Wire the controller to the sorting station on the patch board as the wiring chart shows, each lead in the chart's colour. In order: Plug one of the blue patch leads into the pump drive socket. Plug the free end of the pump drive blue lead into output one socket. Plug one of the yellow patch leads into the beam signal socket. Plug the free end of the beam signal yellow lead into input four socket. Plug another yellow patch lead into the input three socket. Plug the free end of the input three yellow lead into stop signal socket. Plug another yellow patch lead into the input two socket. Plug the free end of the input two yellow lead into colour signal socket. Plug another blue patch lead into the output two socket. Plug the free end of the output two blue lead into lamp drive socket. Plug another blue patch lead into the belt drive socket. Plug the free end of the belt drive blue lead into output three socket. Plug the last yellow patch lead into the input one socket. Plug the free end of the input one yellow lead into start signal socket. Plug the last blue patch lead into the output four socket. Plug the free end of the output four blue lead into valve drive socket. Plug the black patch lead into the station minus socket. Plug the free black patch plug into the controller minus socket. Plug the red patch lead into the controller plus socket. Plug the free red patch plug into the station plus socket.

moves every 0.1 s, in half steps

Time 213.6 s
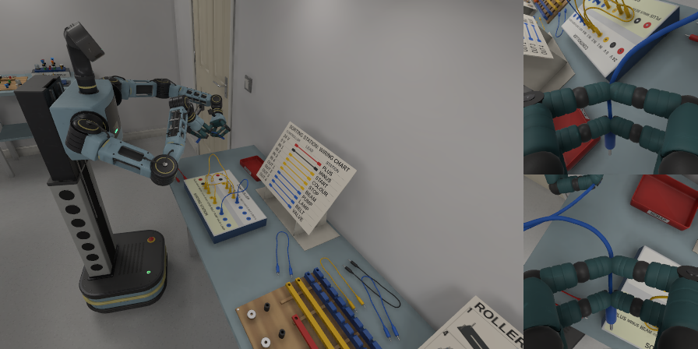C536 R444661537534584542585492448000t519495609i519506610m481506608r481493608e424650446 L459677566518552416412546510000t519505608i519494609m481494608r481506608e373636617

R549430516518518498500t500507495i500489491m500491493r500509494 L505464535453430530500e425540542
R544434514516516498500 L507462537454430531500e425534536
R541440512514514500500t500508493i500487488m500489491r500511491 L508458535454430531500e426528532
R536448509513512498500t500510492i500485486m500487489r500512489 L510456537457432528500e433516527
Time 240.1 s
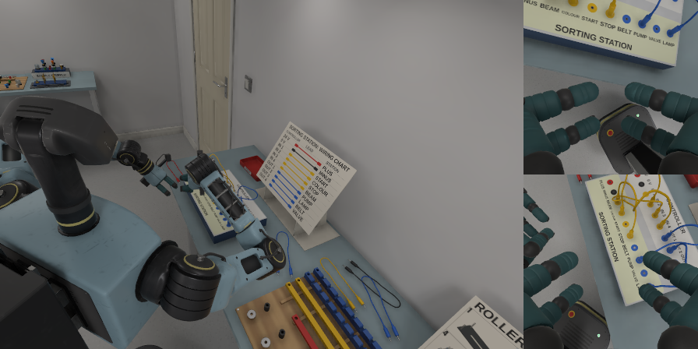C536 R459657438487577563598500521056t519464619i519536619m481536619r481464619e515659364 L429677451554582520559481422021t519519609i519482609m481482608r481518609e328613420

R497496503 L483498509550518503500e473518482
R499496501 L490498505528510502500
hold
L499500499
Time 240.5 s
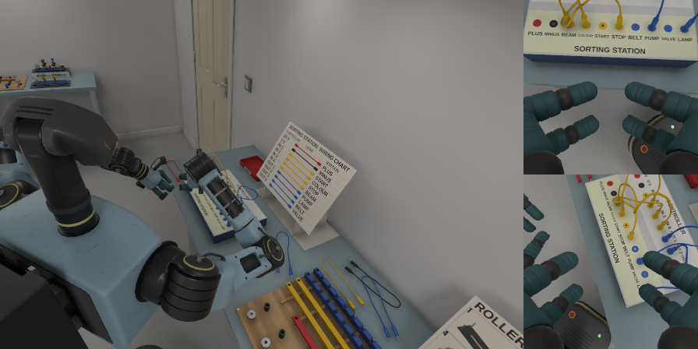C536 R458657439487577563598500520056t519464619i519536619m481536619r481464619e514659365 L426677452555577533552500415021t519519609i519481609m481481609r481519609e324615417

hold
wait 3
R503500497
R504500496 L503500497
hold
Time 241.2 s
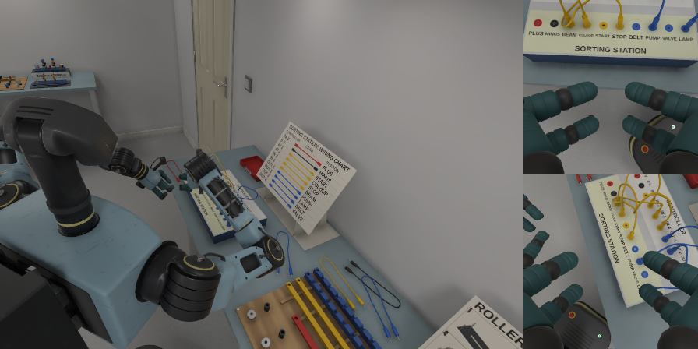C536 R459657439487577563598500521056t519464619i519536619m481536619r481464619e514659365 L426677452555577533552500415022t519519609i519481609m481481609r481519609e324615417

hold
hold
hold
B499495501
B498485503
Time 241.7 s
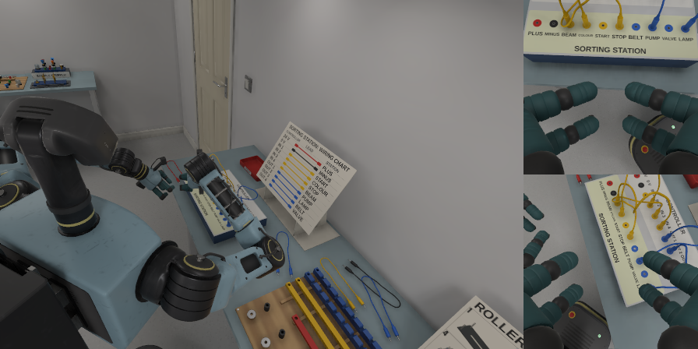C536 R459657438487577563598499521056t519464619i519536619m481536619r481464619e515659365 L426677452555577533552500415022t519519609i519481609m481481609r481519609e324615417

B497474506
B495464508
B494455510
B493447512
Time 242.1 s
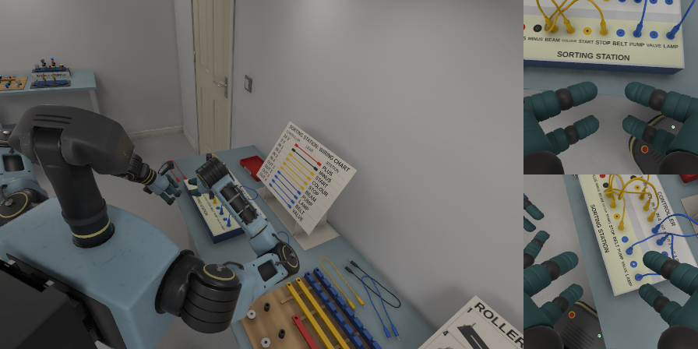C536 R469657432486577563597500523056t519464619i519536619m481536619r481464619e527659359 L436677445554577535554500416022t519519609i519481609m481481609r481519609e335615408

L500498497 B492441513
B491437514
B491433515
B491431515
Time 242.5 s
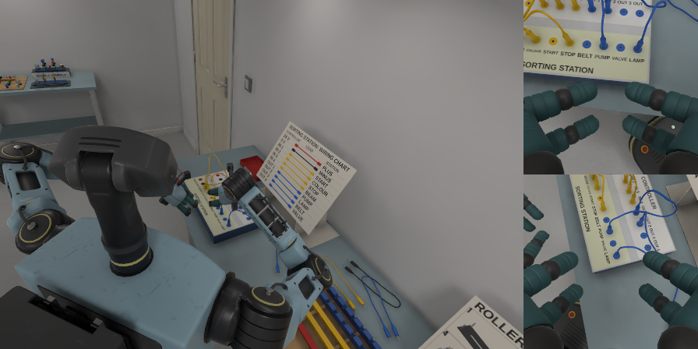C536 R487657420483577562596499527056t519464619i519536619m481536619r481464619e548659350 L454677432553577537558500418022t519519609i519481609m481481609r481519609e355615391

B491431515
B492434515
B492438514
B492443513
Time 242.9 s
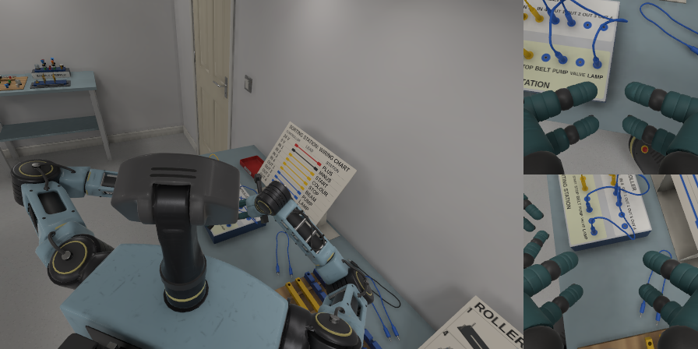C536 R508657409480577561595500531056t519464619i519536619m481536619r481464619e571659342 L475677419551577539561500421022t519519609i519481609m481481609r481519609e376615374

B493450511
R497498497 B494458509
B496467507
B497478505
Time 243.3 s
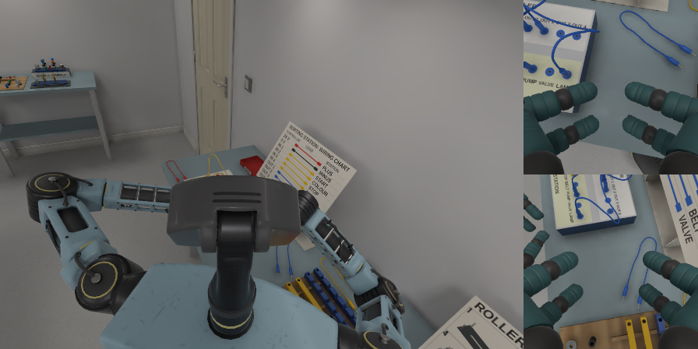C536 R521657402479577561594500533056t519464619i519536619m481536619r481464619e587659337 L487677412550577541563500422022t519519609i519481609m481481609r481519609e391615363

B498489503
hold
R493498499500502500500
hold
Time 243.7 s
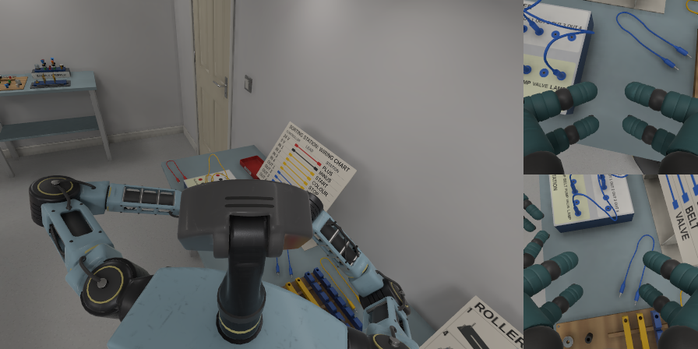C536 R523657401478577560594500534056t519464619i519536619m481536619r481464619e589659336 L489677410550577541564500423022t519519609i519481609m481481609r481519609e393615361

hold
hold
hold
hold
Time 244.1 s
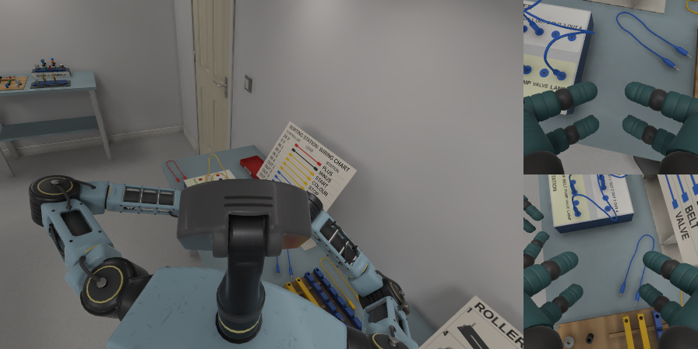C536 R524657401479577561594500533056t519464619i519536619m481536619r481464619e589659336 L490677410550577541564500423022t519519609i519481609m481481609r481519609e393615361

hold
R513498501497500500500 L514504497499496504500
R529498508496502499500 L532508498497488509500
R551496515489504498500 L557518498493478516500
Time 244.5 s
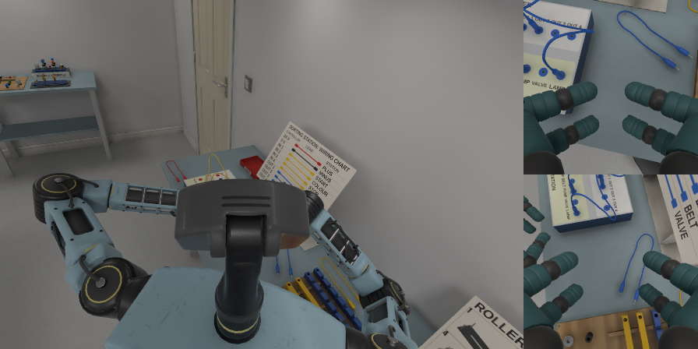C536 R525657402479578560594500533056t519464619i519536619m481536619r481464619e590659336 L491678410547578541566500425022t519519609i519481609m481481609r481519609e396614364

R571496523483508498500 L578524499488466522500
R590494530474510495500 L598530499482450525500
R603494534467514494500e519458512 L613534497477438525500e698480582
R610494535462516491500e527432518 L619536497469430521500
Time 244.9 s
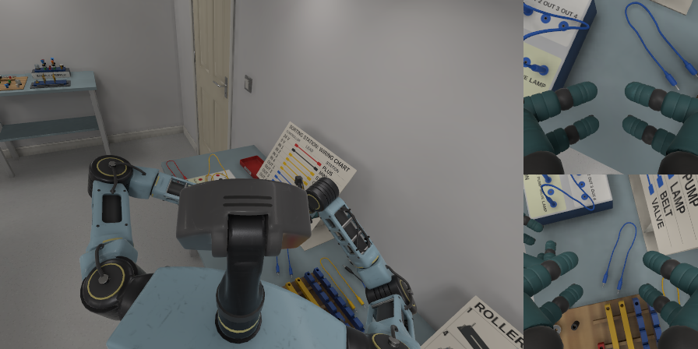C536 R539656407484586549596502528056t519464619i519536619m481536619r481464619e593654337 L506683411524587542583504445022t519519609i519481609m481481609r481519609e421610379

R613498535457518490500e533412517 L617536495459428514500
R611510531454518490500e530406515 L613538497452430507500
R607526527456518491500e513432512 L606544496445436503500
R597550517459518491500e498464511 L588560495448446500500
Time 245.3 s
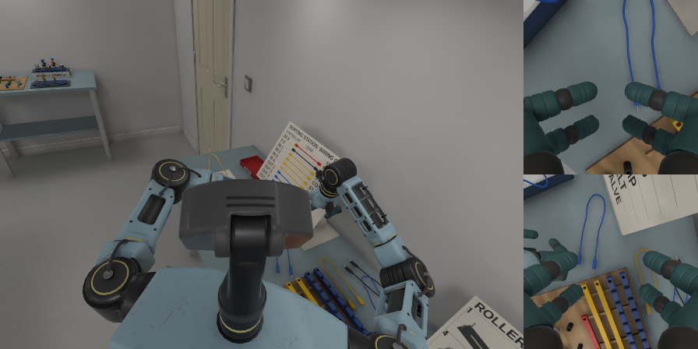C536 R560658413493597525599503517057t519464619i519536619m481536619r481464619e598639340 L526691411502598521599501484022t519519609i519481609m481481609r481519609e452616384

R582570506462516491500e488490510 L566576491453458500500
R564578497469514492500 L535584489470476499500
R548574493476510494500 L511582488
R532558492486506495500 L495568490
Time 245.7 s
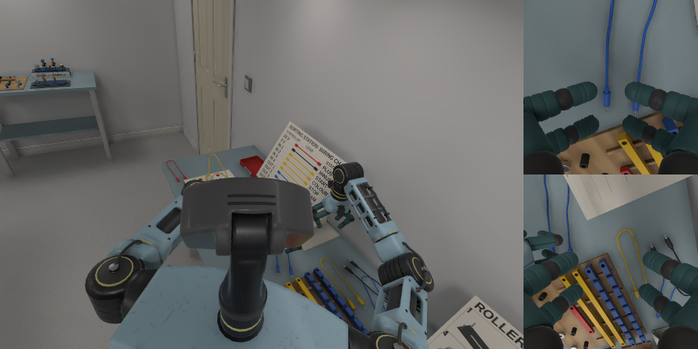C536 R573671413498600504600502507057t519464619i519536619m481536619r481464619e596639341 L535705409499600499600501502022t519519609i519481609m481481609r481519609e467628381

R520540494491504495500 L488550492
R508522494 L490528496
hold
hold
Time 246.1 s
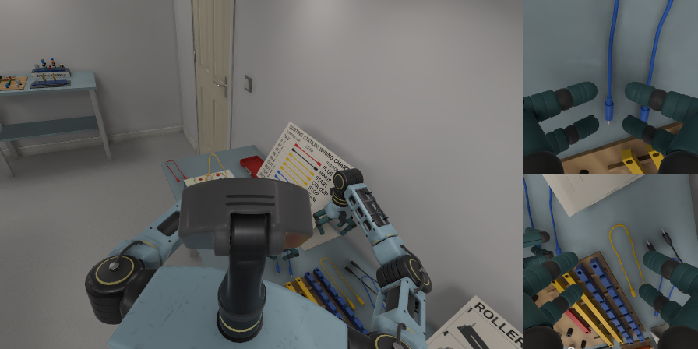C536 R576677412500600500600500506057t519464619i519536619m481536619r481464619e596641340 L534712408500600500600500502022t519519609i519481609m481481609r481519609e466632381

R499498499500500500500
hold
hold
hold
hold
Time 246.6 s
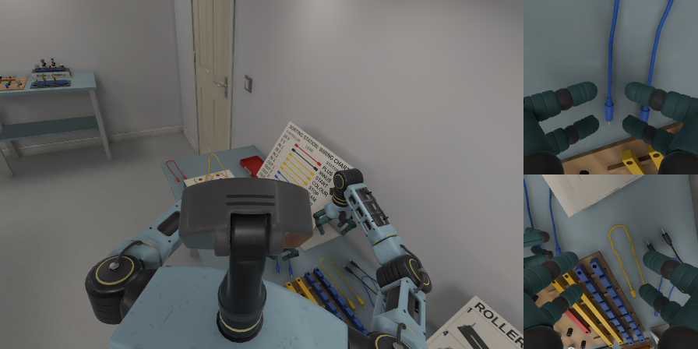C536 R576677412500600500600500506057t519464619i519536619m481536619r481464619e596640340 L534712408500600500600500502022t519519609i519481609m481481609r481519609e466632381

R496498499 L497498497
R494498497 L496498499
hold
hold
hold
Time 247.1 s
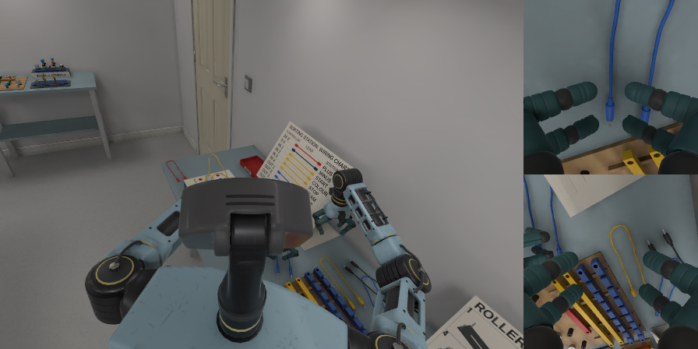C536 R576677412500600500600500506057t519464619i519536619m481536619r481464619e596641341 L533712408500600500600500502022t519519609i519481609m481481609r481519609e466632381

R499498499 L497516497
L497532497500502500500
L497542497
L497542497
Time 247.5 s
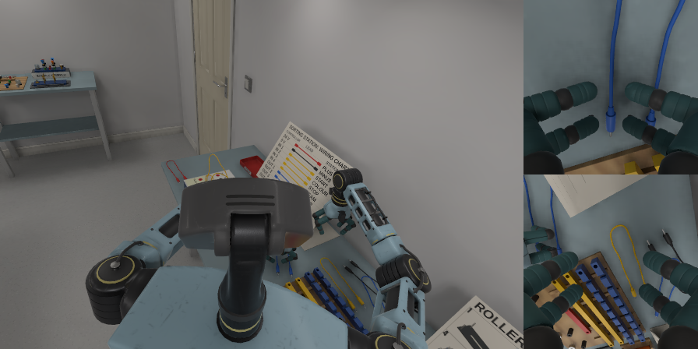C536 R576677412500600500600500506057t519464619i519536619m481536619r481464619e595640341 L533717408500600499600500501022t519519609i519481609m481481609r481519609e467634380

L497532497
L497524497t500495500i500505500m500505500r500495500
L499514499
L499510499t500495500i500505500r500495500
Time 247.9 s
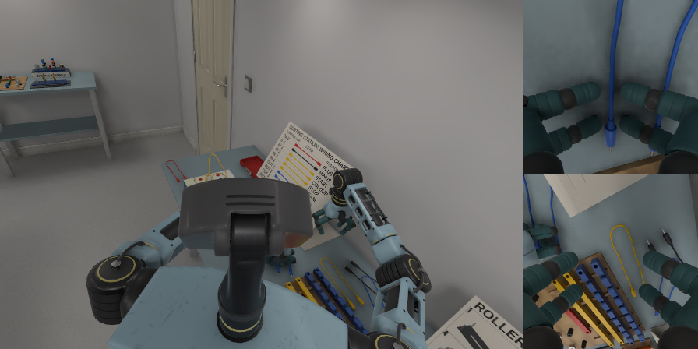C536 R576677412500600500600500506057t519464619i519536619m481536619r481464619e595640341 L533721408500600500600500501015t519516609i519484609m481484609r481516609e468637379

Lt500495500i500505500m500505500r500495500
Lt500495500i500505500m500505500r500495500
Lt500496501
Lt500496501i500504501m500504501r500496501
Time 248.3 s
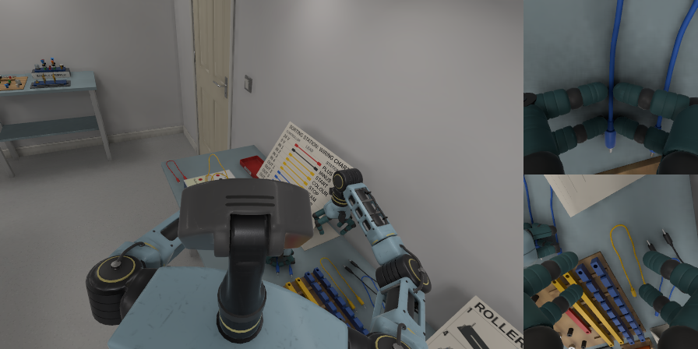C536 R576677412500600500600500506057t519464619i519536619m481536619r481464619e595640341 L533721408500600500600500501003t519509608i519490608m481490608r481510608e468637379

Lt500496501i500504501m500504501r500496501
Lt500496501i500504501m500499501r500501501
Lt500495500i500505500
Lt500495500i500505500
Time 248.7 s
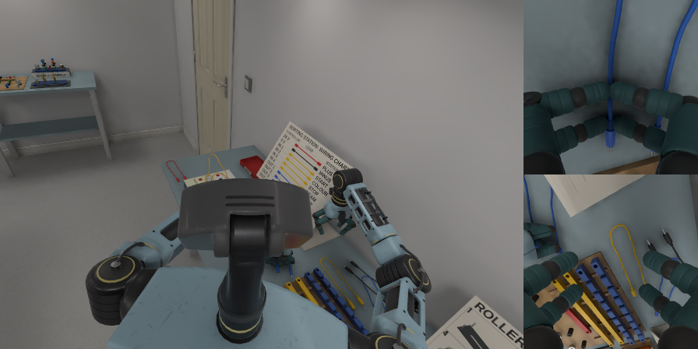C536 R576677412500600500600500506057t519464619i519536619m481536619r481464619e595640341 L533721408500600500600500501000t519506609i519492609m481490609r481510609e468637379

Lt500500499i500501500m500501500r500499500
Lt500495495i500509493m500509494r500491494
L497502497t500490491i500516486m500517487r500483487
L497496497t500486487i500520480m500520481r500480481
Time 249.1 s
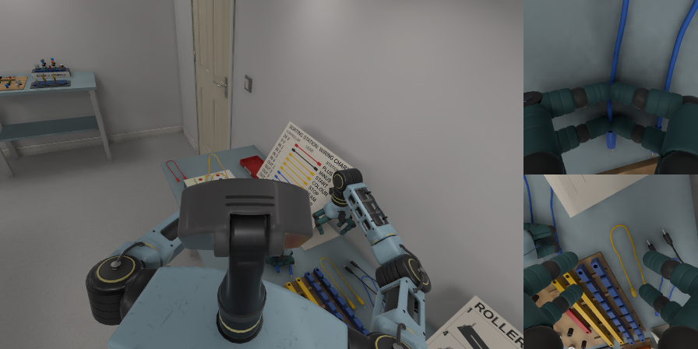C536 R576677412500600500600500506057t519464619i519536619m481536619r481464619e595640341 L533721408500600500600500501000t519505608i519493608m481492608r481508608e468637379

L497488497t500487488i500519482m500518483r500482483
L497482497t500488490i500517484m500515487r500486487
L497474497t500490491i500515487m500513489r500487489
L497472497t500492494i500511491m500509493r500491493
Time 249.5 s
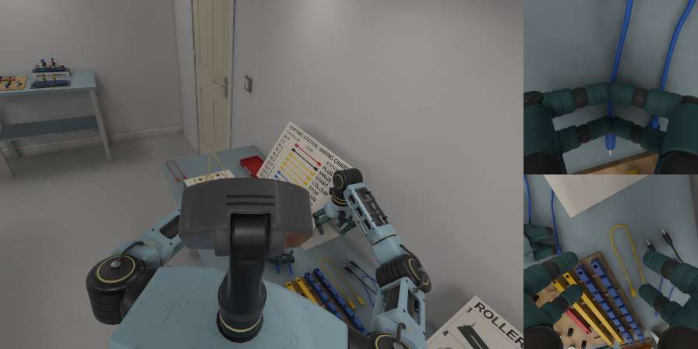C536 R576677412500600500600500506057t519464619i519536619m481536619r481464619e595640341 L533718408500600500600500501000t519505608i519494608m481494607r481506607e467636380

L499480499t500494496i500509493m500507495r500493495
L499490499
Lt500493495
hold
hold
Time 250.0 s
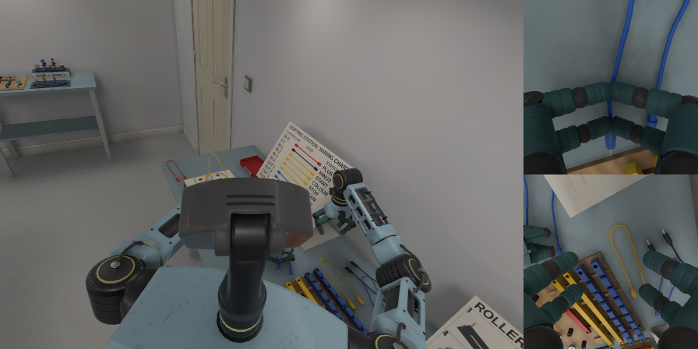C536 R576677412500600500600500506057t519464619i519536619m481536619r481464619e595640341 L533717408500600500600500501000t519505609i519494609m481494607r481506607e467634380

R494492486 L491484497
R486488474e517494491 L484472496501504499500
R468488458e524492487 L464464494502518489500
R449498452499500499500e522486488 L446466493505532477500i500511492m500509494r500492494
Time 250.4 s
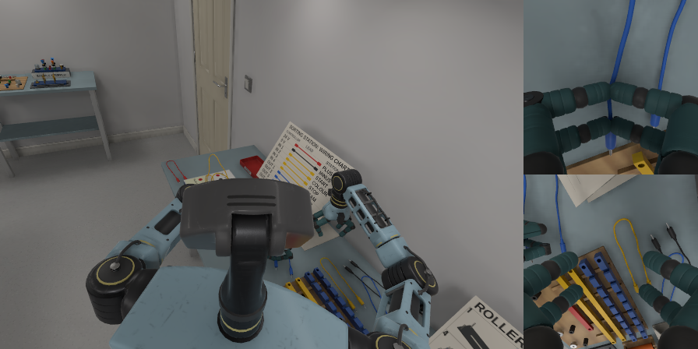C536 R574675409500600500600500506057t519464619i519536619m481536619r481464619e598640339 L531713408502600501600498498000t519505609i519494609m481494607r481506607e462632382

R424522458497500497500e501500499 L428472492507546463500t500491493i500513490m500510492r500490492
R407544470 L421476491509554453500t500490492i500515488m500512490r500488490
R399562482 L416480490511558444500t500489490i500516485m500514487r500486487
R402566490 L419482490512556443500t500488489i500518483m500516486r500484486
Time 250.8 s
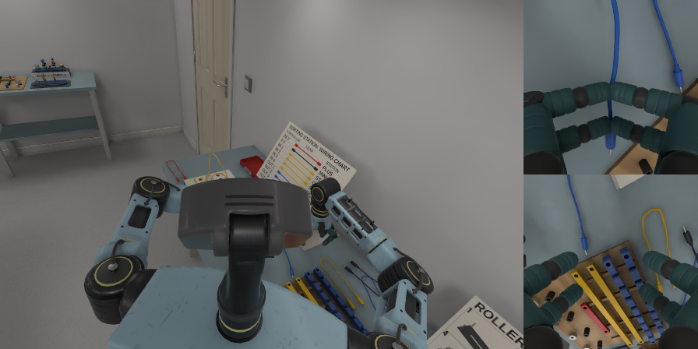C536 R557683403502600499600498506057t519464619i519536619m481536619r481464619e597642339 L517708406532595502588471463000t519505609i519494609m481494607r481506607e435629384

R411564493500500503500 L422484490515550449500t500487488i500519481m500517484r500483484
R425556495502500504500 L429486491514542456500
R445542495 L442488492512530467500m500517483r500483483
R463530495 L456492494509520479500
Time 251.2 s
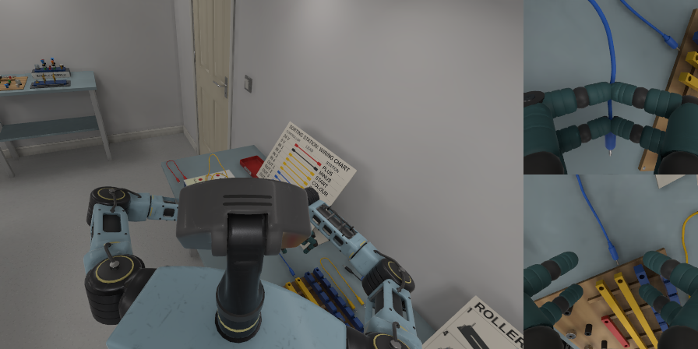C536 R544693403501600499600499506057t519464619i519536619m481536619r481464619e590648342 L506705405555583499567455441000t519505609i519495608m481494608r481506608e411633376

R480514495 L476496496
R493506496501500501500 Lt500487489i500517483m500516485r500484485
L499498499t500490491i500514487m500512489r500488489
Lt500492494i500510491m500509493r500491493
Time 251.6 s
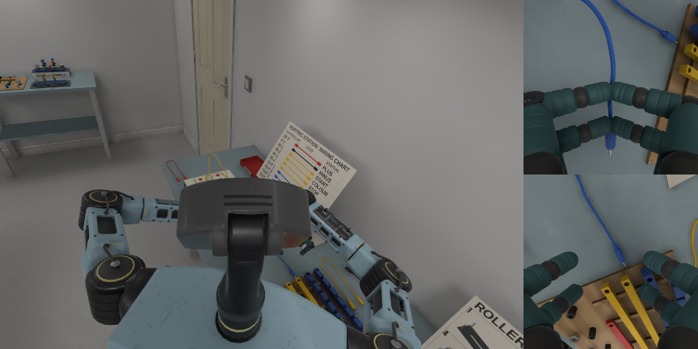C536 R542694402500600500600500506057t519464619i519536619m481536619r481464619e588649342 L504705405557582499564454439000t519505609i519494609m481494608r481506608e407634374

Lt500493495i500509493m500508494r500492494
hold
hold
L503500497i500510492
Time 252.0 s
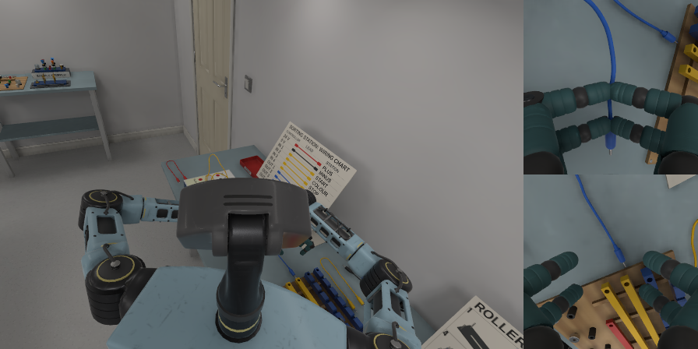C536 R542694402500600500600500506057t519464619i519536619m481536619r481464619e589649342 L504705405557582499564454439000t519505609i519494609m481494608r481506608e407634373

R504500498
hold
hold
hold
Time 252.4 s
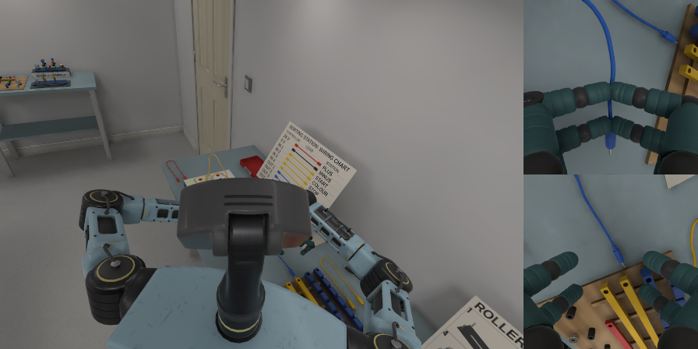C536 R543694402500600500600500506057t519464619i519536619m481536619r481464619e589649342 L504705405557582499564454439000t519505609i519494609m481493608r481506608e408634374

hold
hold
hold
hold
R499512499503494500500t500512491i500488491m500488491r500512491
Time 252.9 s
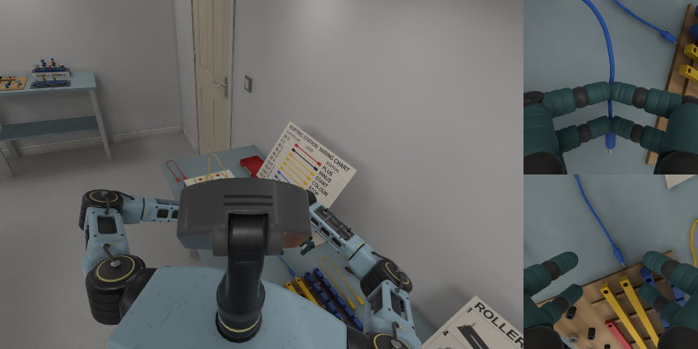C536 R543694402500600500600500506056t519464619i519536619m481536618r481464619e589649342 L504705405557582499564454439000t519505609i519494609m481493608r481506608e408634374

R500526500504484501500t500512490i500488490
R499544501507468501500r500511491
R500554503507454501500t500508496i500492495m500492495r500508495
R500560503504448501500t500501499i500498499m500498499r500502499e498512496
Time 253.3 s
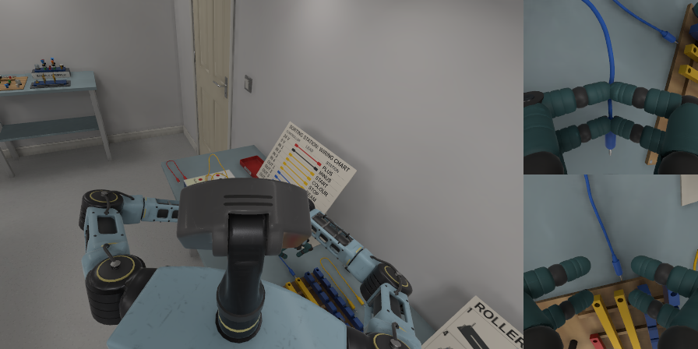C536 R542703403499600503597500526030t519477609i519524609m481524610r481477609e589651341 L504705405557582499564454439000t519505609i519494609m481493608r481506608e408634374

R500558503500448500500t500507496i500490495m500490494r500510495e493506502
R500548503496458499500t500502499i500497498m500497498r500503498
R500538503494472497500t500508496i500489493m500489493r500511493
R500522500497486497500t500500502i500500502m500500502r500500502
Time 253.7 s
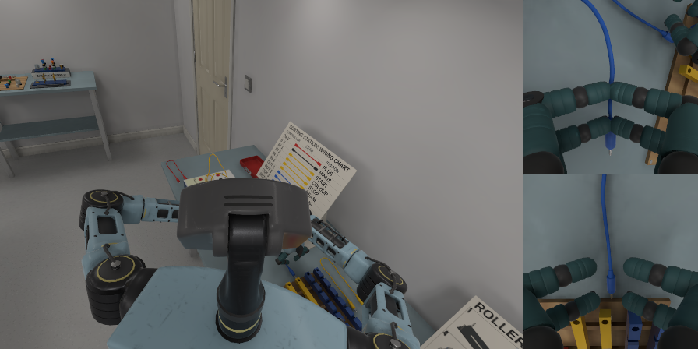C536 R542711404499600501588500547020t519481607i519518607m481518606r481482607e587652341 L504705405557582499564454439000t519505609i519494609m481493608r481506608e408634374

R501508499499494499500t500503499i500495499m500495499r500505499
Rt500498502i500504504m500504504r500496504
hold
hold
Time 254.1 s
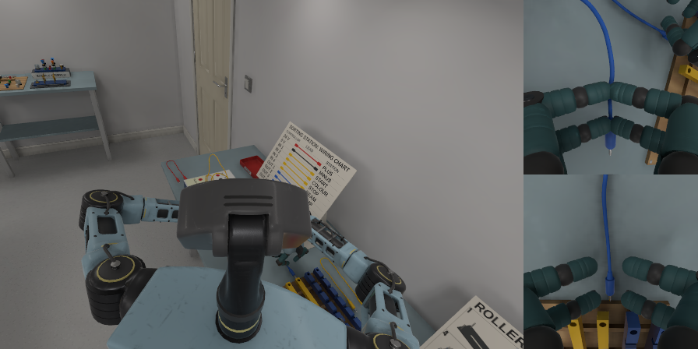C536 R542712404500600500587500550020t519482608i519518608m481518608r481482609e586652341 L504705405557582499564454439000t519505609i519494609m481493608r481506608e407634374

R499514499
R499530499
R499542499
R499540499
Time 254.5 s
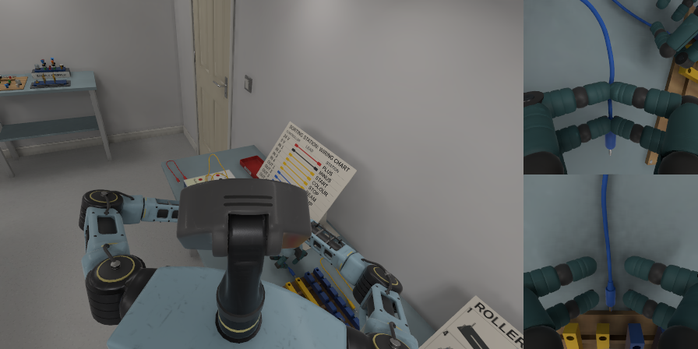C536 R542717404500600499587500550021t519481609i519519609m481519609r481481609e585654341 L504705405557582499564454439000t519505609i519494609m481493608r481506608e408634374

R500532497
R500524497t500505500i500495500m500495500r500505500
R500516497
R500510497i500495500m500495500r500505500
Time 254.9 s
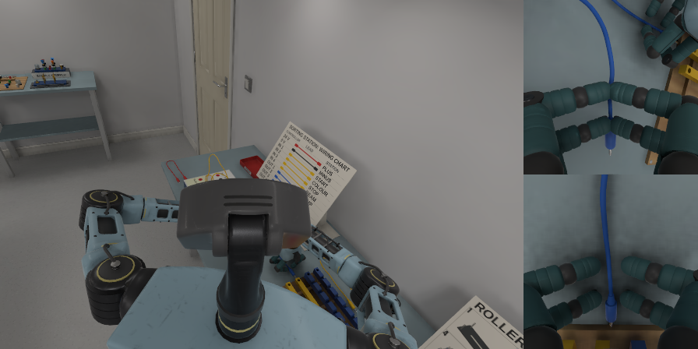C536 R542721404500600500587500550014t519485609i519515609m481516609r481485609e584656341 L504705405557582499564454439000t519505609i519494609m481493608r481506608e408634374

Rt500505500i500495500m500495500r500505500
Rt500505500i500495500m500495500r500505500
Rm500495500r500505500
Rt500504500i500496500m500495500r500505500 L503500497
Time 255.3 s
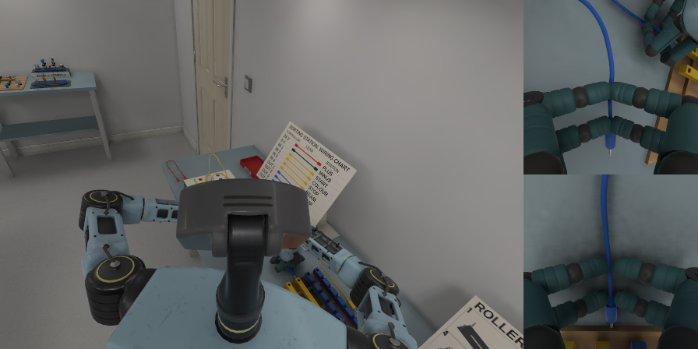C536 R542721404500600500587500550003t519490608i519510608m481510608r481490608e584656341 L504705405557582499564454439000t519505609i519494609m481493608r481506608e408634374

Rt500504501i500496501m500496501r500504501
Rt500504501i500496501m500501501r500499501
Rt500505500i500495500
Rt500505500i500495500
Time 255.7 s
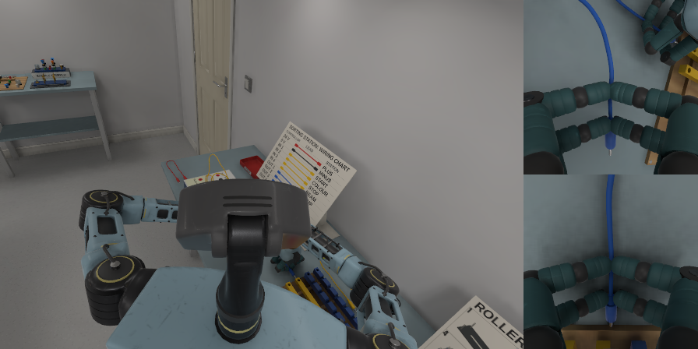C536 R542721404500600500587500550000t519494610i519508610m481510609r481490609e584656341 L504705404557582499564454439000t519505609i519494609m481493608r481506608e408634374

Rt500502500i500497500
Rt500505495i500491493m500491494r500509494
R503502497t500510490i500484485m500483486r500517486
R503496497t500514486i500479479m500479481r500521481
